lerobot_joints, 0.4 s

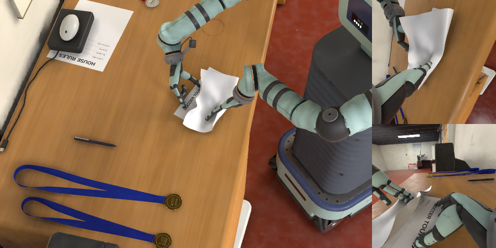R joints 34 44 -22 57 133 -77 -7, 519 -277 762, -32 67 -67, 91 43 0, 54, tips 13 -5 104, 13 87 105, 5 37 63. L joints 82 6 -88 73 70 -84 56, 469 -102 777, 14 49 -86, -59 74 33, 25, tips 47 -87 63, 22 -121 80, 4 -129 86. Torso joints 230. Camera 953 576 2253, -21 -45 -87, -85 52 -6
{"right_j1.pos": 34.2, "right_j2.pos": 44.2, "right_j3.pos": -22.5, "right_j4.pos": 57.0, "right_j5.pos": 133.5, "right_j6.pos": -77.1, "right_j7.pos": -7.5, "right_grip.pos": 67, "right_thumb_x.pos": 13.4, "right_thumb_y.pos": -5.1, "right_thumb_z.pos": 104.0, "right_index_x.pos": 12.6, "right_index_y.pos": 86.9, "right_index_z.pos": 104.5, "right_middle_x.pos": 5.2, "right_middle_y.pos": 36.7, "right_middle_z.pos": 62.9, "left_j1.pos": 82.3, "left_j2.pos": 5.6, "left_j3.pos": -87.6, "left_j4.pos": 72.8, "left_j5.pos": 69.9, "left_j6.pos": -83.7, "left_j7.pos": 56.1, "left_grip.pos": 31, "left_thumb_x.pos": 47.1, "left_thumb_y.pos": -86.9, "left_thumb_z.pos": 62.8, "left_index_x.pos": 22.3, "left_index_y.pos": -120.9, "left_index_z.pos": 80.4, "left_middle_x.pos": 3.9, "left_middle_y.pos": -128.7, "left_middle_z.pos": 86.0, "t1.pos": 229.6}

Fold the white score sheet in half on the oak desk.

{"right_j1.pos": 34.0, "right_j2.pos": 44.1, "right_j3.pos": -22.3, "right_j4.pos": 56.9, "right_j5.pos": 133.5, "right_j6.pos": -76.9, "right_j7.pos": -7.9, "right_grip.pos": 65, "right_thumb_x.pos": 10.3, "right_thumb_y.pos": -2.7, "right_thumb_z.pos": 104.4, "right_index_x.pos": 12.8, "right_index_y.pos": 86.5, "right_index_z.pos": 104.9, "right_middle_x.pos": 5.2, "right_middle_y.pos": 37.4, "right_middle_z.pos": 62.4, "left_j1.pos": 82.3, "left_j2.pos": 5.5, "left_j3.pos": -87.6, "left_j4.pos": 72.7, "left_j5.pos": 70.0, "left_j6.pos": -83.7, "left_j7.pos": 56.0, "left_grip.pos": 30, "left_thumb_x.pos": 47.0, "left_thumb_y.pos": -87.2, "left_thumb_z.pos": 62.4, "left_index_x.pos": 21.8, "left_index_y.pos": -119.6, "left_index_z.pos": 81.9, "left_middle_x.pos": 3.8, "left_middle_y.pos": -128.2, "left_middle_z.pos": 85.5, "t1.pos": 229.4}
